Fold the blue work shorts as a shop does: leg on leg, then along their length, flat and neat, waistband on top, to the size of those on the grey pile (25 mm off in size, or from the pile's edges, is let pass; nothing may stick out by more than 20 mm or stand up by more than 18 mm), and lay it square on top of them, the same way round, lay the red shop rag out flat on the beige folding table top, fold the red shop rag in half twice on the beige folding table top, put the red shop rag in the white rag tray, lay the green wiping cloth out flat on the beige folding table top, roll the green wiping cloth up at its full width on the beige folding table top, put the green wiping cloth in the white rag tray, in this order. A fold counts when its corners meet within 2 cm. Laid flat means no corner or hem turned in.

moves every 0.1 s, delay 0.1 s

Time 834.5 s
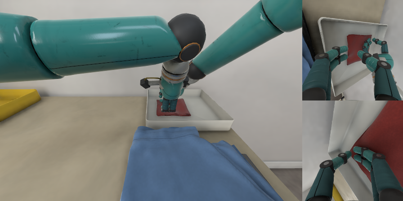C529 R514566373457574552546567442004t500489646i512510646m488510647e557480283 L513549332501583555501445583023t500521645i512481647m488481646e440503279 E500529

L500500500
hold
hold
R500497500
R500493499
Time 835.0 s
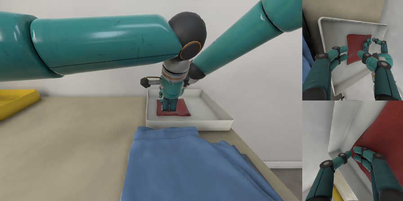C529 R514566373457574552546567442004t500489646i512510646m488510647e557480283 L513549332501583555501445583023t500521645i512481647m488481646e440503279 E500529

R500489499m500501500
R500486498m500499499
R501485496
R502485495
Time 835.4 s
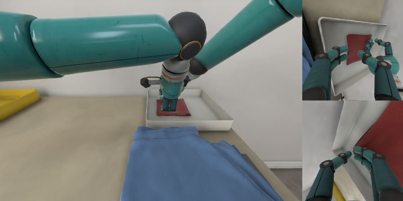C529 R514561372457574552546567442004t500489646i512510646m488511647e558475284 L513549332501583555501445583023t500521645i512481647m488481646e440503279 E500529

R503485494
R506485492
R508485491
R509486490
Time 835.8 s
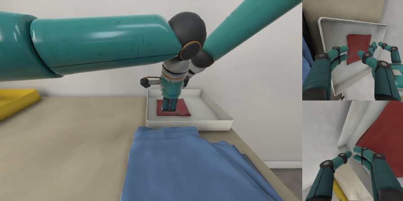C529 R516554369457574552546567442004t500489646i512510646m488510646e562465283 L513549332501583555501445583023t500521645i512481647m488481646e440503279 E500529

R509487489
R509489489
R508492491
R506494493
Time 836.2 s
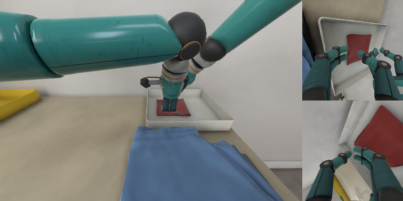C529 R520548364457574552546567442004t500489646i512510646m488510646e569457282 L513549332501583555501445583023t500521645i512481647m488481646e440503279 E500529

hold
hold
hold
hold
hold
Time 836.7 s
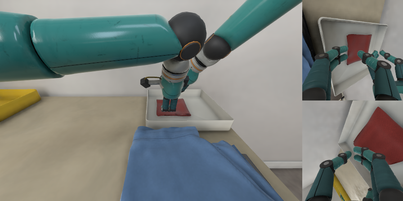C529 R521547363457574552546567442004t500489646i512510646m488510646e571455281 L513549332501583555501445583023t500521645i512481647m488481646e440503279 E500529

hold
hold
Re505503500
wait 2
Re505503499
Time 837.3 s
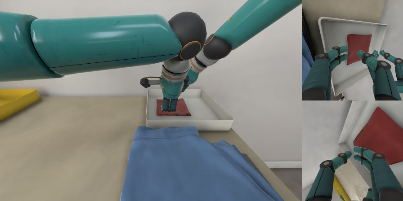C529 R521547363457574552546567442004t500489646i512510646m488510646e572456281 L513549332501583555501445583023t500521645i512481647m488481646e440503279 E500529

hold
hold
R501500500e506504499
hold
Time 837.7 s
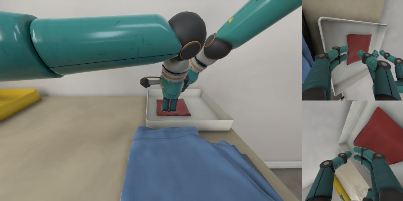C529 R521547363457574552546567442004t500489646i512510646m488510646e573457281 L513549332501583555501445583023t500521645i512481647m488481646e440503279 E500529

Re506505499
hold
Re506505499
hold
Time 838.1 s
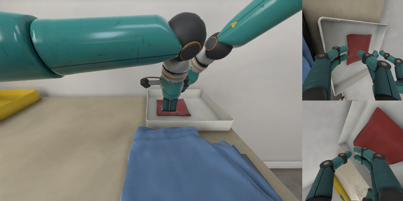C529 R522547363457574552546567442004t500489646i512510646m488510646e576459281 L513549332501583555501445583023t500521645i512481647m488481646e440503279 E500529

Re508507499
hold
Re510510498
R499499500e512513497
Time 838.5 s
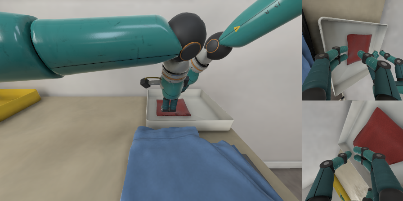C529 R521547363457574552546567442004t500489646i512510646m488510646e578461280 L513549332501583555501445583023t500521645i512481647m488481646e440503279 E500529

Re512515497
Re511515497
Re511517497
Re511519496
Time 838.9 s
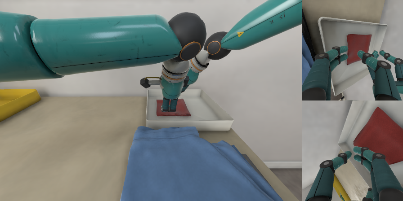C529 R521548363458574552546567442004t500489646i512510646m488510646e584467279 L513549332501583555501445583023t500521645i512481647m488481646e440503279 E500529

Re511522495
Re510523495
R501497498500501500500t500493499i500508500m500507500e509514495 L499496499t500508500i500492500m500492500
R503489493499503499500t500484499i500516500m500516500 L497488497499500500500t500516500i500484500m500484500
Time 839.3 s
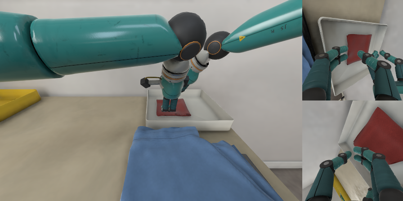C529 R522547362458574552546567442004t500489646i512510646m488510646e588476277 L513549332501583555501445583023t500521645i512481647m488480646e440503279 E500529

R503478488498505498500t500477499i500523500m500523500 L493479494497500500500t500517500i500482500m500483500
R502474483496507497500t500478500i500522500m500523500 L487473490496500501500
R501474479495509497500 L481472488496500501500
R499478476495510497500i500508500m500508500 L476477488496499500500
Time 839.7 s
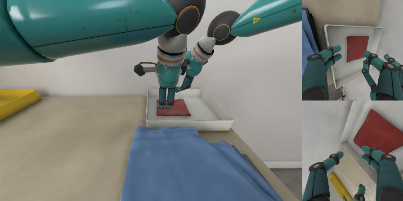C529 R523538356465578552543563435049t500466645i512532646m488533646e592470275 L509539329501586552502448586057t500538645i512464647m488464646e437499281 E500529

R495484475494510497500 L471483488495499500500i500499500
R491487475493510497500 L466485488495500501500
R488487475493509497500 L462486488496500500500
R485489474494509498500 L459488489496500500500
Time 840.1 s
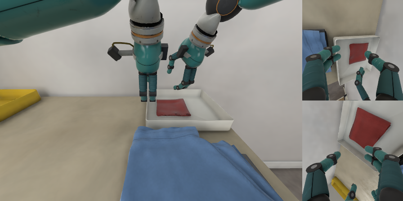C529 R520531345476583550534555424058t500462645i512537646m488537646e593462274 L495531324500589546502454589059t500539645i512462647m488463646e425496281 E500529

R482492473494510498500 L456489489496500501500
R479493473493510497500 L454491488496500501500
R476494474493509497500 L455493488496500500500e457485485
R476496475493509497500 L456495487496500500500
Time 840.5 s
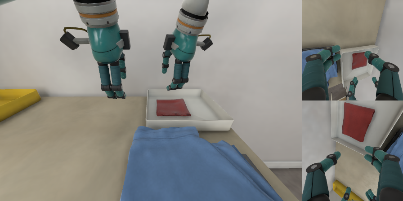C529 R512527333486589544524546415059t500462645i512537646m488537646e587458276 L475527318500591541502459591059t500539645i512462647m488463646e407494277 E500529

R477498475493509498500e474491507 L458496487495500500500
R476499475494509498500 L459499487495500500500
R475499476494508499500 L459499487495500500500
R472499477493508499500 L458501485495499500500
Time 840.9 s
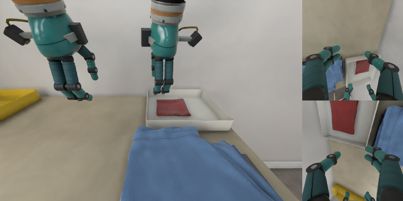C529 R501526322494593537513537408059t500462645i512537646m488537646e576454280 L456525313501594535502465594059t500539645i512462647m488463646e389489268 E500529

R470500477493508499500 L460502486495499500500
R470500478494507499500 L462501488495500500500
R473500481495506500500 L467501489496500501500
R478500486497505500500 L475500492497500501500
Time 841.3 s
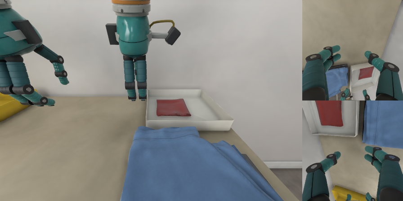C529 R489526312499596528503528404059t500462645i512537646m488537646e562454282 L439526307500596528501472596059t500539645i512462647m488463646e376485256 E500529

R486500491498503500500 L484500495498500500500
R494499496 L493500498
R499500499
hold
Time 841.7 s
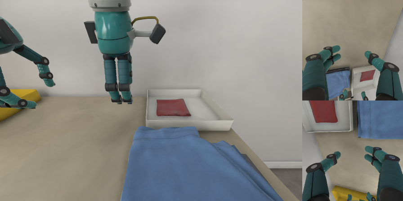C529 R483526309500597526499526403059t500462645i512537646m488537646e556455283 L433526305500596526502474596059t500539645i512462647m488463646e370482250 E500529

hold
hold
B499503500
B498507500
B498511500
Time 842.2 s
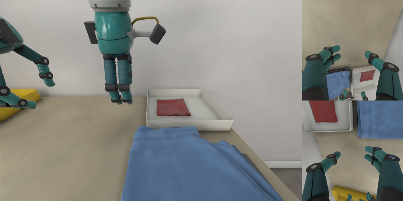C529 R483526309499597526499526403059t500462645i512537646m488537646e555455283 L432526305500597526502474596059t500539645i512462647m488463646e370482250 E500529

B497514500
B496517500
B496520500
B495524501
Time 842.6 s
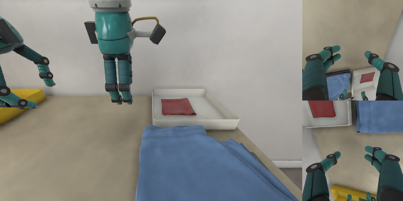C528 R486524312499597526499526403059t500462645i512537646m488537646e559452286 L435523307500597526501474597059t500539645i512462647m488463646e374480252 E500529

B494527501
B494529500
B493531500
B493533501
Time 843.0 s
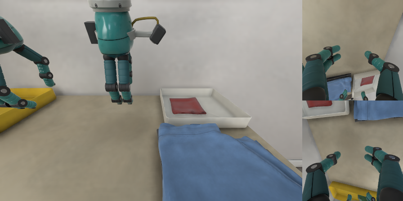C527 R482523312499597526501526403059t500462645i512537646m488537646e557452287 L432523307499596526499474596059t500539645i512462647m488463646e373479250 E500529

B493534501
B492536500
B492537500
B492538500
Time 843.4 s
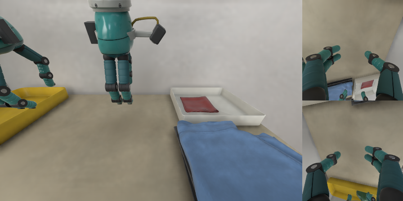C529 R483525313499597526500526403059t500462645i512537646m488537646e558454288 L433525309500597526500474597059t500539645i512462647m488463646e373481253 E500529

B492538501
B491538501
B491537501
R500500500500501500500 B492536500
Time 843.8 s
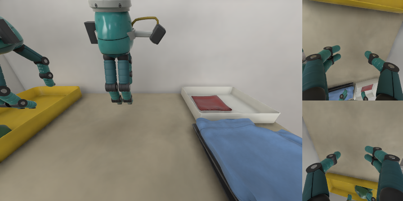C529 R483526310499597526501526403059t500462645i512537646m488537646e558454286 L433526305499597526499474597059t500539645i512462647m488463646e374482249 E500529

L500500500 B493536500
B493534500
R500500500 B493532501
B493530501
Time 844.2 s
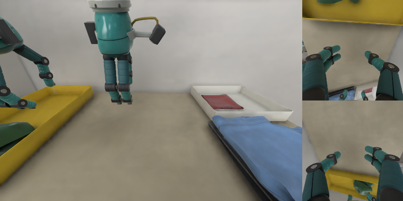C527 R477523314500597526498526403059t500462645i512537646m488537646e551451288 L426522310500597526501474597059t500539645i512462647m488463646e366478255 E500529

B494528500
B494525500
B495523500
B496520500
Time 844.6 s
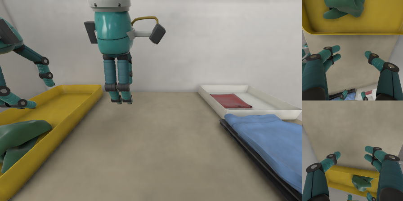C529 R484522313500597526500526403059t500462645i512537646m488537646e558450288 L434522308500597526500474597059t500539645i512462647m488463646e374478252 E500529

B497516500
B497512501
B498509501
B499505500
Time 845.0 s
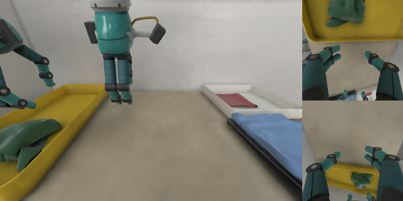C529 R486525312500597526500526403059t500462645i512537646m488537646e559454287 L435525307500597526500474597059t500539645i512462647m488463646e375481251 E500529

hold
B500501500
hold
B499502500
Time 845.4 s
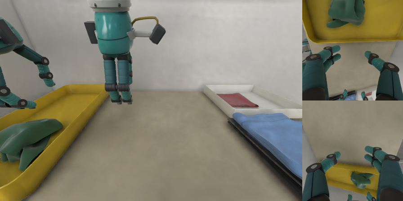C529 R486524312500597526499526403059t500462645i512537646m488537646e558453286 L435524308500596526501474596059t500539645i512462647m488463646e373480252 E500529

B499504500
B499505500
B499505500
B499506500
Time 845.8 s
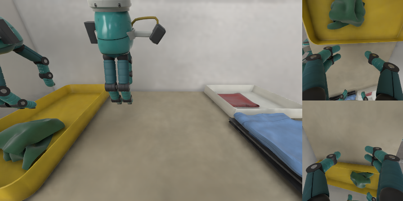C529 R486524312500597526499526403059t500462645i512537646m488537646e558453287 L435524308500596526501474596059t500539645i512462647m488463646e373480252 E500529

B499506500
B498507500
B498508500
B498508500
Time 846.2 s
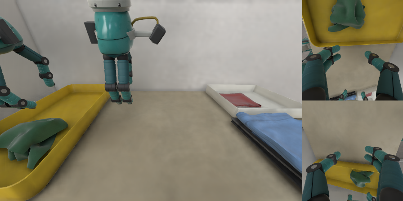C528 R490524312499597526499526403059t500462645i512537646m488537646e563453287 L439524308500597526500474597059t500539645i512462647m488463646e378480252 E500529

B498509500
B498509500
B498510500
B498510500
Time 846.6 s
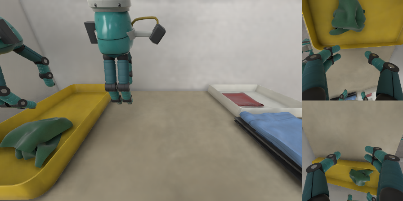C529 R485526315499597526500526403059t500462645i512537646m488537646e558455290 L434526310500596526500474597059t500539645i512462647m488463646e373482254 E500529

B498510500
B498510501
B498510501
B498510500
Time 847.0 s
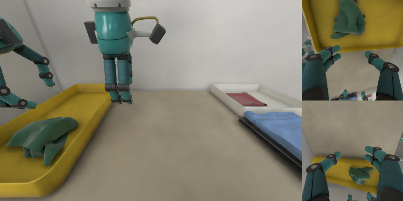C528 R484526311499597526501526403059t500462645i512537646m488537646e558455287 L434526306499596526499474596059t500539645i512462647m488463646e373482250 E500529

B497510500
B497510500
B498510500
B498510500
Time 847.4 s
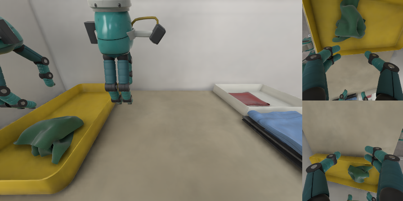C529 R485525311499597526500526403059t500462645i512537646m488537646e558453286 L434525306499596526500474596059t500539645i512462647m488463646e374481250 E500529

B498509500
B498509500
B499508500
B499507500
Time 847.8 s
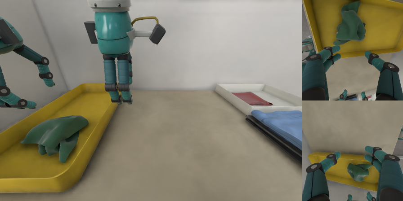C529 R487524313499597526500526403059t500462645i512537646m488537646e560452288 L436524308499596526500474596059t500539645i512462647m488463646e375480252 E500529

B498507500
B498506500
B499505500
B499504500
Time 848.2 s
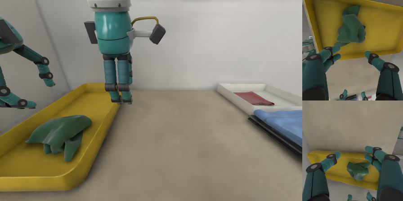C529 R485521315499597526500526403059t500462645i512537646m488537646e558450290 L434521310499596526499474596059t500539645i512462647m488463646e374478253 E500529

B499504500
B500503500
hold
B500501500
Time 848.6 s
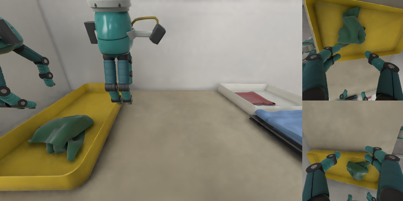C529 R485521315499597526500526403059t500462645i512537646m488537646e558450290 L434521310499596526499474596059t500539645i512462647m488463646e374478253 E500529

hold
hold
hold
hold
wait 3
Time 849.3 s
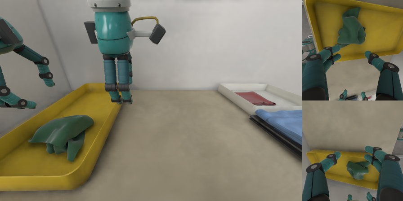C529 R485521315499597526500526403059t500462645i512537646m488537646e558450290 L434521310499596526499474596059t500539645i512462647m488463646e373478253 E500529

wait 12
E502500
E518500
E547500
E575500
E589500
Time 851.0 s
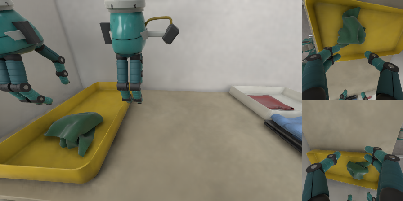C529 R492525313501597526493526404059t500462645i512537646m488537646e563453283 L442525312501596526507474596059t500539645i512462647m488463646e376481261 E507529

E580500
E553500
hold
hold
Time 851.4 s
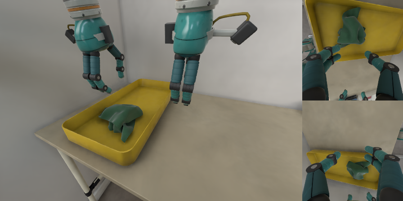C528 R520522310510597524462526411059t500462645i512537646m488537646e577451259 L472522326510596524538474589059t500539645i512462647m488463646e393478299 E525529

hold
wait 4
L499500501 B500499500
L497500502 B500497500
L496500502 B500495500
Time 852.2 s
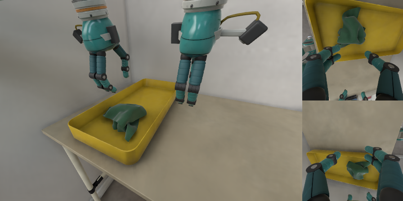C528 R523522310510597523458526413059t500462645i512537646m488537646e578451256 L475522327511596524541474587059t500539645i512462647m488463646e396478302 E526529

L495500503 B499493500
L493500504 B499492500
L491500504 B499490500
L490500506 B499489500
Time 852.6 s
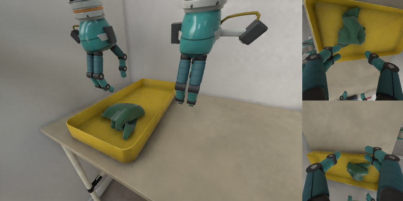C528 R525525309510597523459526413059t500462645i512537646m488537646e579453256 L474525328511596524541474587059t500539645i512462647m488463646e395480301 E526529

L490500507 B499488499
L488499507 B499486499
L487500507 B499485500
L487500507 B498485500
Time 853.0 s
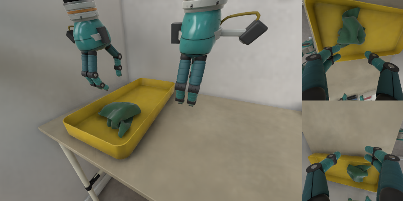C529 R520523312511597523458526413059t500462645i512537646m488537646e575451258 L465523335511596524542474587059t500539645i512462647m488463646e387476302 E526529

L487500508 B498485500
L486500508 B499484500
L486500508 B499484500
L487500508 B499485499
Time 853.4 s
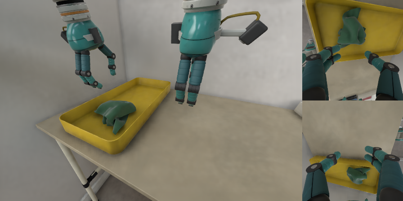C528 R524520314511597523458526413059t500462645i512537646m488537646e579449260 L463520340511597524541474587059t500539645i512462647m488463646e387471301 E526529

L488500507 B499486499
L488500507 B498487500
L488500506 B498487500
L490500506 B499488500
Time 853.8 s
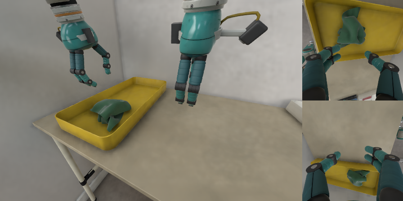C529 R521526312510597523458526413059t500462645i512537646m488537646e575454258 L454525341511597524542474587059t500539645i512462647m488463646e379474295 E526529

L492500505 B500490500
L493501504 B499492500
L493500504 B499494500
L495499503 B500495500
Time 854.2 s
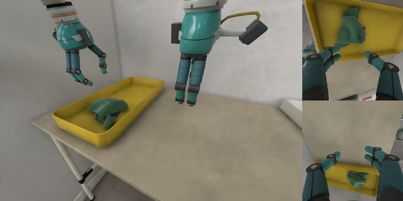C529 R522528312510597523458526413059t500462645i512537646m488537646e577456258 L452527343511597524542474587059t500539645i512462647m488463646e379474294 E526529

L497500502
L500501501
hold
hold
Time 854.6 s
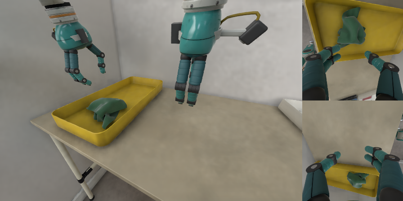C528 R525526309511597523457526413059t500462645i512537646m488537646e579455255 L453526341511597524542474587059t500539645i512462647m488463646e381472291 E526529

hold
hold
hold
hold
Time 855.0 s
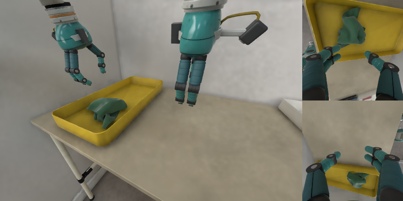C528 R525526309511597523457526413059t500462645i512537646m488537646e579455255 L453526341511596524542474587059t500539645i512462647m488463646e381472291 E526529

L498504497501500499500t500495500i500505500m500505500
L497508494502500499500
L496513491503500499500t500495500i500505500
L495516490504500498500t500499500i500501500m500501500
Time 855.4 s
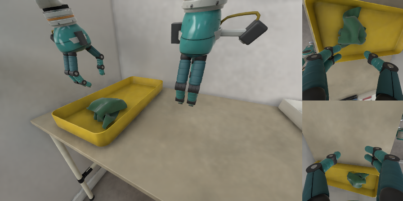C528 R525526309511597523458526413059t500462645i512537646m488537646e579455254 L453528340512596525542472586053t500536645i512465647m488466646e380472290 E526529

L495519489505501497500t500495499i500504499m500503500
L496521490505501497500t500498500i500503500
L498522493504500498500t500496500i500504500
L499521497504500498500t500501500i500500501m500500501
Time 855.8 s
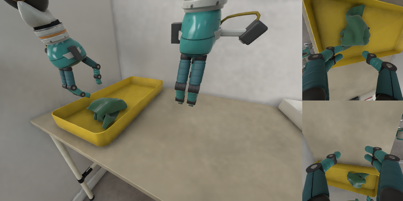C528 R525526309511597523457526413059t500462645i512537646m488537646e579455254 L451536336516594532541465584046t500532645i512469646m488468646e375470285 E526529

L500522498504500498500t500501500i500500499m500501500
L499523499504500498500t500501500i500499500
L499524499504500498500m500501500
L499524499503500498500
